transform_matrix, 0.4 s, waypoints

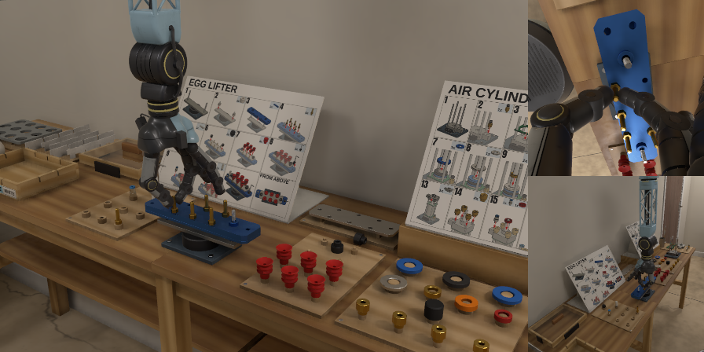R 588 51 892, 4 -2 -100, 95 -31 5, 3, tips 0 -15 175, 30 107 171, 0 12 178, -30 95 176. Base. Camera -279 -722 1381, 79 50 -36, 53 -85 -1
matrix: 0.310 0.950 0.043 0.588 0.951 -0.310 -0.017 0.051 -0.003 0.046 -0.999 0.892; gripper: 0.003; thumb: 0.000 -0.015 0.175; index: 0.030 0.107 0.171; middle: 0.000 0.012 0.178; ring: -0.030 0.095 0.176
base: 0.000 0.000 0.000

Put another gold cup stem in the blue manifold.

matrix: 0.302 0.952 0.053 0.587 0.953 -0.301 -0.017 0.051 -0.001 0.056 -0.998 0.890; gripper: 0.000; thumb: 0.000 -0.008 0.173; middle: 0.000 0.001 0.173
